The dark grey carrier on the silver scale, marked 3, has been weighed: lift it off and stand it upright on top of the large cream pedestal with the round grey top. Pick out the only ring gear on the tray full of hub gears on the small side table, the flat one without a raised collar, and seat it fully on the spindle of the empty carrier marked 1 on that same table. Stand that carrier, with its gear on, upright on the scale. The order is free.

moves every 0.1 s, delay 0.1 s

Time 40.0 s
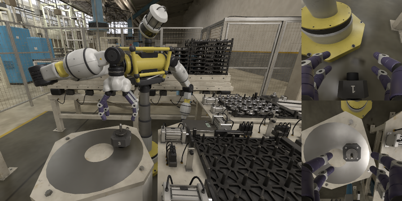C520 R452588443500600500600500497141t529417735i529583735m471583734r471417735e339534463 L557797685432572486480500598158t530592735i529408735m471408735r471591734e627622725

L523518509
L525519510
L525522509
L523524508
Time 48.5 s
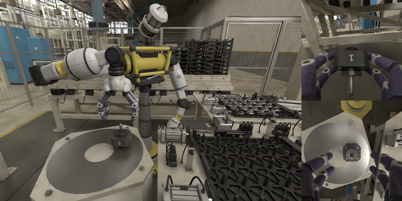C520 R452588443500600500600500497141t529417735i529583735m471583734r471417735e339533463 L551767702506519598599509492105t530564734i529433734m471433734r471564734e596649653

L500489441495505497500e502492464
L501486440494506497500e502490463
L501483439494507497500e503488461
L502481438493507497500e503485460
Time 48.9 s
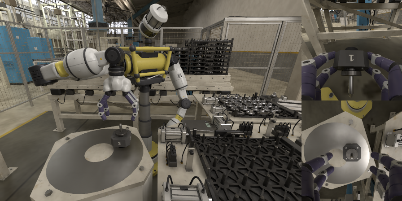C520 R452588443500600500600500497141t529417735i529583735m471583734r471417735e339533463 L552763677515528595599503483105t530564734i529433734m471433734r471564734e597645638

L502478438493507497500e503484460
L503475440493508497500e503482459
L502473442493508497500e504480460
L503471444493508497500e504478460
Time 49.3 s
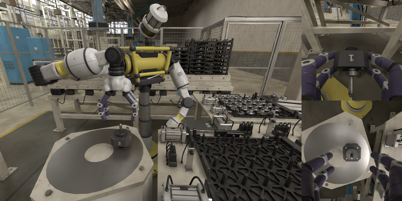C520 R452588443500600500600500497141t529417735i529583735m471583734r471417735e339533463 L553755651527539588596496472105t530564734i529433734m471433734r471564734e600638621

L504469445493508498500e505476461
L504468449493509498500e505475462
L504468454493509498500e505474465
L504466457493508498500e504472465
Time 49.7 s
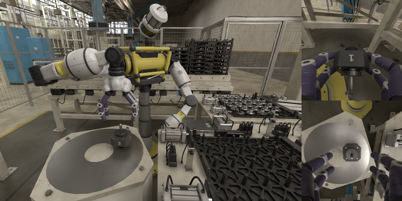C520 R452588443500600500600500497141t529417735i529583735m471583734r471417735e339533463 L555743628540549577591488461105t530564734i529433734m471433734r471564734e604628605

L506466461494508499500e505471468
L505467464494508499500e505471470
L505468467495507499500e504472472
L506468471495507499500e505472475
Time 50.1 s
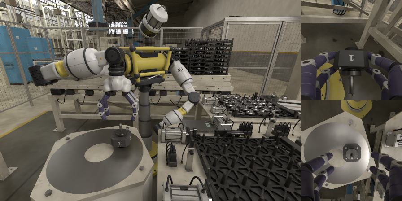C520 R452588443500600500600500497141t529417735i529583735m471583734r471417735e339533463 L558730612549558565586482452105t530564734i529433734m471433734r471564734e607615592

L506469473495506499500e505472477
L506470476495506499500e504472478
L506472479496506499500e504474480
L506474482497505500500e504476483
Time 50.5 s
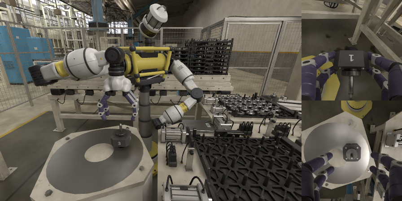C520 R452588443500600500600500497141t529417735i529583735m471583734r471417735e339533463 L561718600555564554581476446105t530564734i529433734m471433734r471563734e611603582

L505476485497504500500e503477485
L505479487497504499500e502479487
L504481489498503499500e501482489
L503483491498503500500e501485491
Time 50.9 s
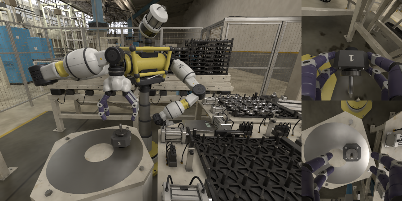C520 R452588443500600500600500497141t529417735i529583735m471583734r471417735e339533463 L564709594558567546577473442105t530564734i529433734m471433734r471563734e613592576

L502486492499502500500e501487493
L502488494499502499500e500490494
L502491495e500492495
L501494498500501500500e500495497
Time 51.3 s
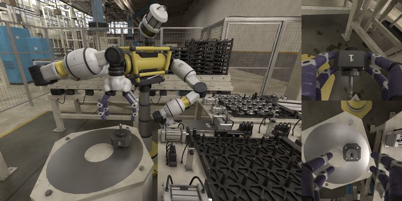C520 R452588443500600500600500497141t529417735i529583735m471583734r471417735e339533463 L565704591560569542575472440105t530564734i529433734m471433734r471563734e615587573

L500496499e500497498
Le499499499
hold
L499497499500500499500
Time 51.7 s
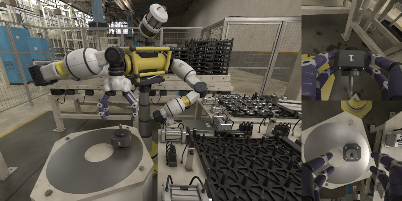C520 R452588443500600500600500497141t529417735i529583735m471583734r471417735e339533463 L565704591560569542575472440105t530564734i529433734m471433734r471563734e615585573

hold
L501491497499500500500
L504482494498499501500
L508472489496499503500
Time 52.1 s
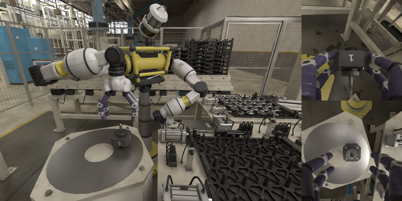C520 R452588443500600500600500497141t529417735i529583735m471583734r471417735e339533463 L566702590560569541574471440105t530564734i529433734m471433734r471563734e615585572

L511466485494499504500
L514459482492498504500
L516450480491498505500
L516445479489498507500
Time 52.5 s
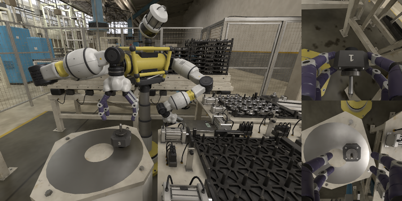C520 R452588443500600500600500497141t529417735i529583735m471583734r471417735e339533463 L570688583554577533577469445105t530564734i529433734m471433734r471563734e626573574

L516443479488497507500e544449519
L517441480487497507500e543449524
L517442481487497508500e542451531
L517444481486497508500e541455537
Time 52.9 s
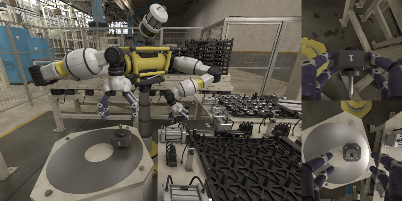C520 R452588443501600500600499497141t529417735i529583735m471583734r471417735e339533463 L576665574543589517583469453105t530564734i529433734m471433734r471563734e646552583

L517445479485497508500e540456542
L515448478485497509500e537463547
Re501501499 L514451478485497509500e534469551
L514452475483497509500e532474554
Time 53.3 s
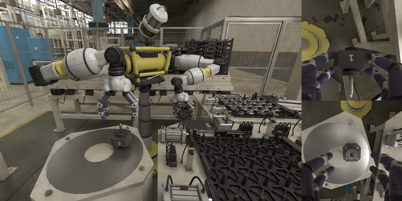C520 R452589443501600500600499497141t529417735i529583735m471583734r471417735e339533463 L582643564528596497589472463105t530564734i529433734m471433734r471563734e664534602

L514453473483497509500
Re501499499 L512455469483497510500e523484554
Re502500499 L509457466482497510500e519489551
Re501500499 L506462464482497510500e514495543
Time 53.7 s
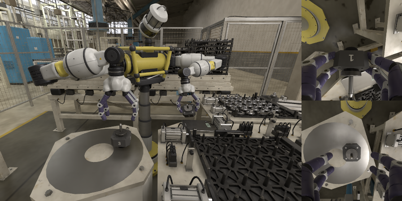C520 R452588443501600500600499497141t529417735i529583735m471583734r471417735e339533463 L587625551515595474594478473105t530564734i529433734m471433734r471563734e676525626

L504463461482497510500e511498538
L502466456483498510500e508501529
L499469451483498509500e505506517
L495473447484498509500e502511505
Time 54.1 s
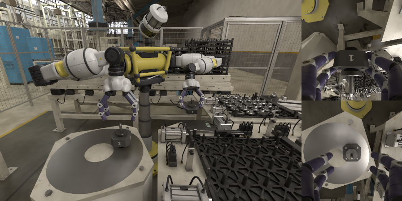C520 R452588443500600500600500497141t529417735i529583735m471583734r471417735e339534463 L588611533503588452597487481105t530564734i529433734m471433734r471563734e681525641

L492478447485498509500
L491487446485498508500e498520491
L493498448486498507500e497525489
L494513461488499506500e497534495
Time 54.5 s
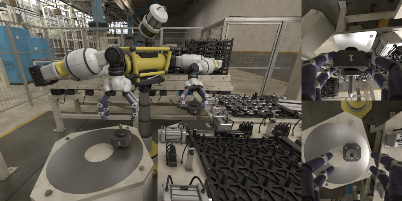C520 R452588443500600500600500497141t529417735i529583735m471583734r471417735e339534463 L585603510495577436599495486105t530564734i529433734m471433734r471563734e680530639

L498525478490500505500e498536505
L500529495493500503500e500534512
L501524500495500502500e500529513
L500516501e500518509
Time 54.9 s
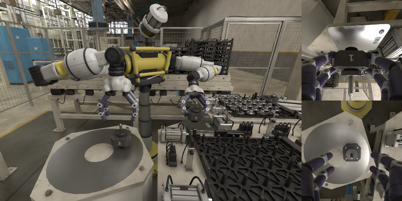C520 R452588443500600500600500497141t529417735i529583735m471583734r471417735e339534463 L584613501492570429599499487105t530564734i529433734m471433734r471563734e679543638

L499514501498500501500e499512505
L499513501e499510503
L499512502e498509501
L499509502
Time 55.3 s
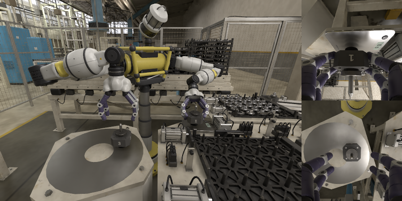C520 R452588443500600500600500497141t529417735i529583735m471583734r471417735e339533463 L584620501491568427599500488105t530564734i529433734m471433734r471563734e679549640

L498505501e498512502
hold
hold
hold
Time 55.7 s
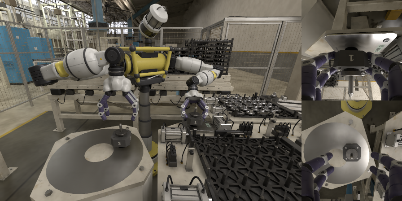C520 R452588443500600500600500497141t529417735i529583735m471583734r471417735e339534463 L583622501491568427599500487105t530564734i529433734m471433734r471563734e679553641

L499502500t500486499i500526497m500526497r500472496
L500502500t500497500i500506500m500506500r500493500
L500501501t500501500i500499500m500499500r500501500
L500500501t500503500i500496500m500496500r500503500
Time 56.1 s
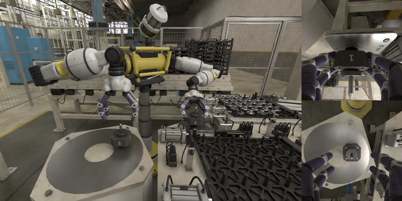C520 R452588443500600500600500497141t529417735i529583735m471583734r471417735e339534463 L583622501491568427599500487107t530565734i529432734m471432735r471565735e679553641

L500495503t500507500i500494500m500494500r500507500
L501488506t500519500i500482500m500481500r500520500
L501479508t500517500i500486500m500486500e504486506
L502472510t500510500i500492500m500493500r500511500e504480506
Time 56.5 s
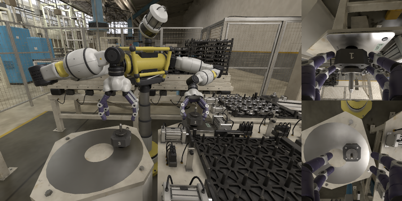C520 R452588443500600500600500497141t529417735i529583735m471583734r471417735e339534463 L584619503491568427599500487133t530579734i529420735m471420735r471578735e679552642

L502465512t500501500e506475509
L502461515i500501500r500499500e506473511
L503460516e504474511
L503464514e504475511
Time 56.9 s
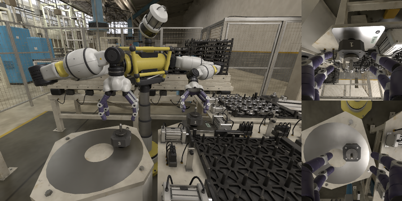C520 R452588443500600500600500497141t529417735i529583735m471583734r471417735e339534463 L584604508491567427599500488141t530583734i529416734m471417735r471584735e681543646

L502469511
L501476508
L501487504
L500496501
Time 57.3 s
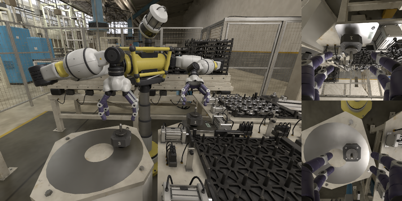C520 R452588443500600500600500497141t529417735i529583735m471583734r471417735e339534463 L585592513491568427599500488141t530583734i529417734m471417735r471584735e683535651

hold
L500500500
L502499501t500495500i500506500m500505500r500495500
L511498503502504500500t500489500i500512500m500511500r500489500
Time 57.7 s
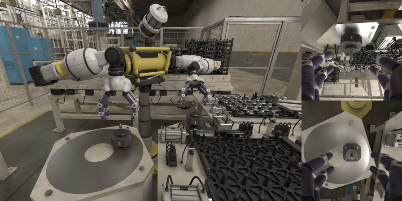C520 R452588443500600500600500497141t529417735i529583735m471583734r471417735e339534463 L585592513491568427599500487141t530583734i529417734m471417735r471584735e683534651

L522497506505508499500i500512500m500511500r500489500e505482529
Re500499500 L535494509507512499500t500493500i500512500m500511500r500489500e504475539
Re499500500 L542492512508515498500t500496500i500512500m500512500r500489500e503475542
L547492513509517498500t500496500i500512500m500512500r500488500e501481538
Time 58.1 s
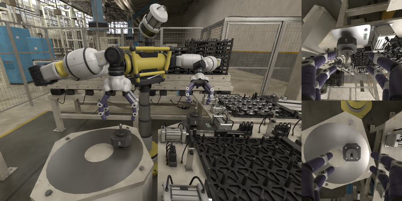C520 R452588443500600500600500497141t529417735i529583735m471583734r471417735e339533463 L595590516484573434597499475115t530572734i529431734m471430735r471571735e684528660

L548493514509516498500t500494500i500512500m500512500r500488500e500486530
L550494514509516497500t500489500i500505500m500511500r500488500
L551498515509516496500t500488500i500505500m500505500r500495500
L552497514509516495500t500488500i500504500m500504500r500495500
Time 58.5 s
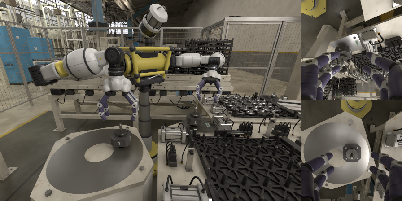C520 R452588443500600500600500497141t529417735i529583735m471583734r471417735e339533463 L615588523472581448587499451094t530562734i529442734m471444735r471556735e684523675

L553498515509516494500t500496500i500512499m500510499r500490499
L552498515509516493500t500497500i500503500m500502500r500498500
L552500515509516492500t500494499i500508499m500509498r500491498e500492489
L550503515508516492500t500498500i500496500m500496500r500504500e500492488
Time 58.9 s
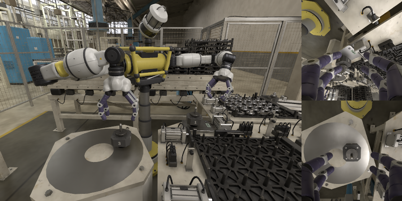C520 R452588443500600500600500497141t529417735i529583735m471583734r471417735e339533463 L636588530467588465573500431079t530555734i529450734m471450734r471550735e684523676

L550504515508516491500e500493487
L549506516507516491500i500495501e500495486
L548505515507516490500e500494485
Re501504500 L549506516506516489500e499492488
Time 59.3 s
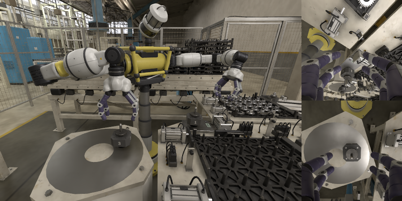C520 R452588443500600500600500497141t529417735i529583735m471583734r471417735e339533463 L657590538469593480554500416080t530553734i529447734m471447734r471553734e684521672

L549507516506516489500
L549510517505516489500
L549509516505517489500
L548512517504517488500
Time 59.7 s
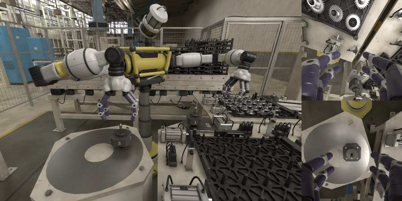C520 R452588443500600500600500497141t529417735i529583735m471583734r471417735e339534463 L678593545478597492531499405081t530553734i529446735m471447734r471553734e684520669

L547514516503516488500
L543514516502516488500
L535511515502515489500e500498505
L528509512501513490500e500496506
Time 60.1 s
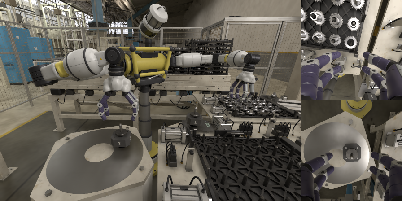C520 R452588443500600500600500497141t529417735i529583735m471583734r471417735e339534463 L697599552491600499507499400081t530553734i529446735m471447734r471553734e684520669

L523507508501510491500
L514505505500506494500
hold
hold
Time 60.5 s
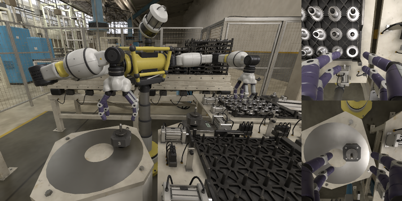C520 R452588443500600500600500497141t529417735i529583735m471583734r471417735e339534463 L705601555499600500493499400081t530553734i529446735m471447734r471553734e684520671

hold
L502510498
L504521497
L504532497
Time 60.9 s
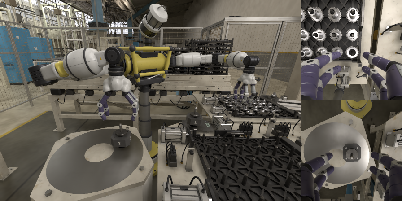C520 R452588443500600500600500497141t529417735i529583735m471583734r471417735e339534463 L706604554500600500494500400081t530553734i529446735m471447734r471553734e684520671

L503537498
L502540499500500499500
L502540500
L501536500
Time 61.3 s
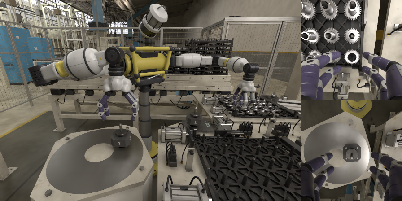C520 R452588443500600500600500497141t529417735i529583735m471583734r471417735e339534463 L707619554500600501494501400081t530553734i529446735m471447734r471553734e685526669

L502529501e501506500
L502519500e500503500
L501512500
hold
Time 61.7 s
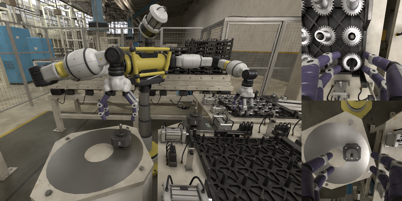C520 R452588443500600500600500497141t529417735i529583735m471583734r471417735e340534463 L707631553500600501494501400081t530553734i529446735m471447734r471553734e685529667

hold
hold
hold
Lt500494500i500506500m500505500r500494500
Lt500488500i500512500m500512500r500488500
